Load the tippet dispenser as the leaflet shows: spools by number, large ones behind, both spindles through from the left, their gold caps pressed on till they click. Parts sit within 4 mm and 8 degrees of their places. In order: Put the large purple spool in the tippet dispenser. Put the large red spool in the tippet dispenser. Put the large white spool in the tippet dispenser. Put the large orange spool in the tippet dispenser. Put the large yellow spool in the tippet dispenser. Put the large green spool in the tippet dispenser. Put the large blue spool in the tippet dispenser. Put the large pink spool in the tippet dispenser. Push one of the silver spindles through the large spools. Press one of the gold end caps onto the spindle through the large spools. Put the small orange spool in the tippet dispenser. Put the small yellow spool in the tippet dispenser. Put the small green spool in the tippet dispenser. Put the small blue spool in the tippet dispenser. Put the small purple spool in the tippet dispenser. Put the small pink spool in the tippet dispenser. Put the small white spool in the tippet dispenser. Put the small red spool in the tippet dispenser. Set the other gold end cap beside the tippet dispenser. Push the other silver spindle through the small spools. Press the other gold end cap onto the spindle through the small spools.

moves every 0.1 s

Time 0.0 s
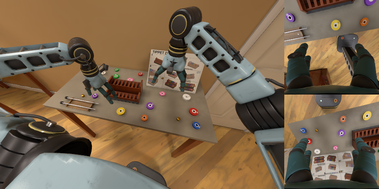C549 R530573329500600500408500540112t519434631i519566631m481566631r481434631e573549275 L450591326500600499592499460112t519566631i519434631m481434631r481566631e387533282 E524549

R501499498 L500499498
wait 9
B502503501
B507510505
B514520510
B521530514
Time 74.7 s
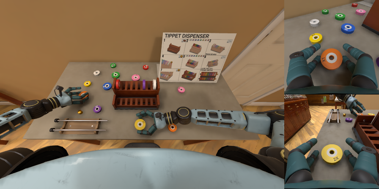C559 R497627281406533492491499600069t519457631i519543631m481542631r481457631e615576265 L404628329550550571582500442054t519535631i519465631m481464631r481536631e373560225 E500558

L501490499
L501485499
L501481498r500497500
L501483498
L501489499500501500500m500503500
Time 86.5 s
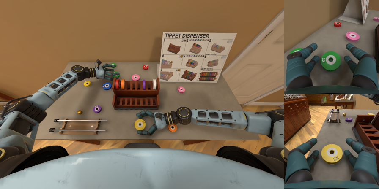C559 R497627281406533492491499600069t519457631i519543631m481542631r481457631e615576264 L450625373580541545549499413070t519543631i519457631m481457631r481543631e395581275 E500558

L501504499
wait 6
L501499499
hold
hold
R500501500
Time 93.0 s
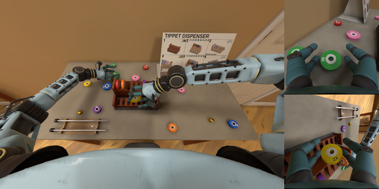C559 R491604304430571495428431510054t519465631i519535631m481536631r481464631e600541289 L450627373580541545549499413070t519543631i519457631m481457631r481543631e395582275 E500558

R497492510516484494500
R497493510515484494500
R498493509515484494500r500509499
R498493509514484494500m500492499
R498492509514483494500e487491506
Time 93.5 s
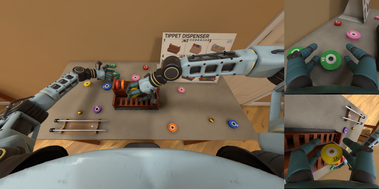C559 R490601309438578496424439478054t519465631i519535631m481536631r481464631e596538291 L450627373580541545549499413070t519543631i519457631m481457631r481543631e395582275 E500558

R498492510514483493500
R497493510514482493500
R497493510513482493500
R497494511513482494500
R497494510512482494500
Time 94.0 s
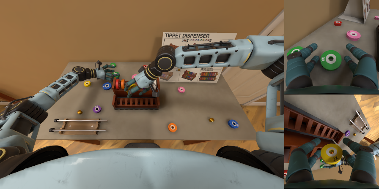C559 R489598313447585496429453448054t519465631i519535631m481536631r481464631e590535294 L450626373580541545549499413070t519543631i519457631m481457631r481543631e395582275 E500558

R497494510512482494500m500491498r500510498
R497493511512481493500
R497493512512481493500
R497493512511481493500m500491499e483494506
R496493512510481494500
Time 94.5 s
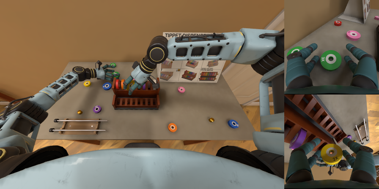C559 R488596319456590498443470423054t519465631i519535631m481536631r481465631e584534297 L450626373580541545549499413070t519543631i519457631m481457631r481543631e395582275 E500558

R496493513510481494500
R497494514509480494500
R497495514509480493500
R497496514509480493500
R496497515509480493500m500490499r500509499
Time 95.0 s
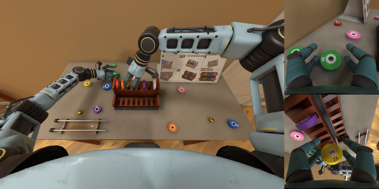C559 R486594325466594498466486407054t519465631i519535631m481536631r481465631e577533299 L450627373580541545549499413070t519543631i519457631m481457631r481543631e395582275 E500558

R497499516508480493500e479499505
R497504517508480493500
R497509516507480493500
R498517511506483495500
R499521506504487496500
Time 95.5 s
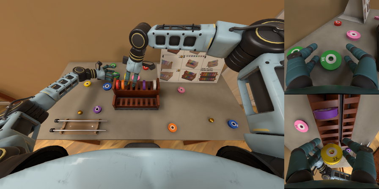C559 R485597332475597499493497400054t519465631i519535631m481536631r481465631e568535301 L450627373580541545549499413070t519543631i519457631m481457631r481543631e396582275 E500558

R501520502503493498500
R502516500r500510500
R502509499501499500500
hold
Rm500489500r500510499
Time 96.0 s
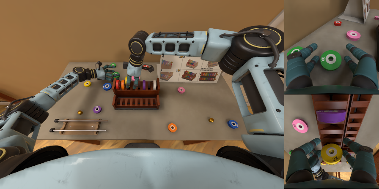C559 R485603333477597500500500400054t519465631i519535631m481535631r481465632e567538302 L450627373580541545549499413070t519543631i519457631m481457631r481543631e396582275 E500558

hold
R501500499
hold
Rr500510498
Rm500489498
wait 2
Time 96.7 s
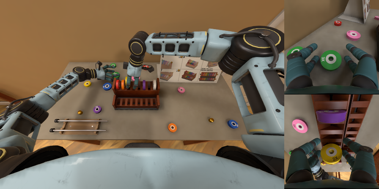C559 R485603333477597500500500400054t519465631i519535631m481535631r481464631e567538302 L450627373580541545549499413070t519543631i519457631m481457631r481543631e396582275 E500558

R501500499m500490498
R501502499500500502500
R501504499500499502500r500511498
R501505499
R501505499e499500500
R501505499
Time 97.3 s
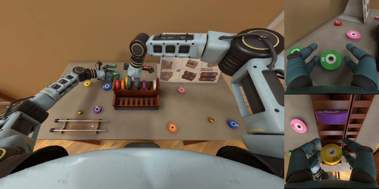C559 R485605333476597499501500400054t519465631i519535631m481535631r481464631e567539302 L450627373580541545549499413070t519543631i519457631m481457631r481543631e396582275 E500558

hold
Rr500511498
R501500498
hold
Rr500511499
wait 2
R501500499501500499500
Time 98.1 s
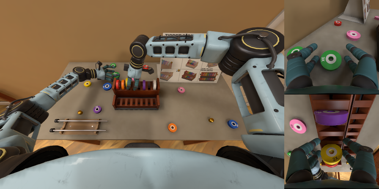C559 R485606333476597500501500400054t519465631i519535631m481535631r481464631e567539302 L450627373580541545549499413070t519543631i519457631m481457631r481543631e396582275 E500558

R501501499501500497500r500512499
R501501499500500495500
R501502500500500494500
R501502500500500494500
R501503500500500494500
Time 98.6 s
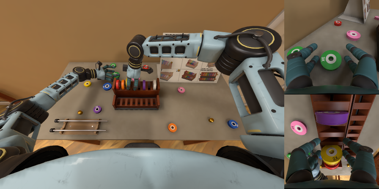C559 R485607333482598500501500400054t519465631i519535631m481535631r481465631e564538302 L450627373580541545549499413070t519543631i519457631m481457631r481543631e396582275 E500558

R501502499500500494500
R501502499500500494500
R501502499501500494500
R501502499501500494500
hold
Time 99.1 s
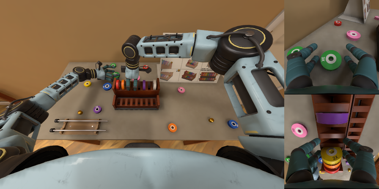C559 R485608333491600500501500400054t519465631i519535631m481535631r481465631e559538302 L450627373580541545549499413070t519543631i519457631m481457631r481543631e396582275 E500558

hold
hold
Rt500494500i500506500m500496499r500506499
Rt500492500i500508500m500500499r500502500
Rm500501500r500501500
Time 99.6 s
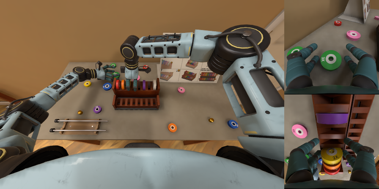C559 R485609333492600500501500400062t519460631i519539631m481536631r481465631e558538302 L450627373580541545549499413070t519543631i519457631m481457631r481543631e396582275 E500558

Rm500501500r500499500
Rm500502500r500498500
Rm500502500r500497500
Rm500504500r500495500
Rm500504500r500494500
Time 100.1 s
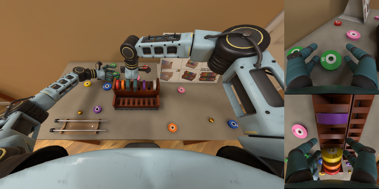C559 R485609333492600500501500400069t519457631i519543631m481539631r481462631e558538302 L450627373580541545549499413070t519543631i519457631m481457631r481543631e396582275 E500558

hold
Rm500502500
hold
hold
R501494500
R501488500
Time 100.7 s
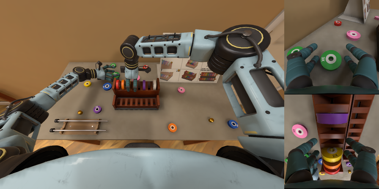C559 R485608333492600500501500400069t519457631i519543631m481542631r481457631e558538302 L450627373580541545549499413070t519543631i519457631m481457631r481543631e396582275 E500558

R501477500
R504470498
R519468494500501501500e520482495
R537472490500502502500t500501500i500499500m500498500r500501500
R553480488501503503500t500505500i500494500m500493500r500506500
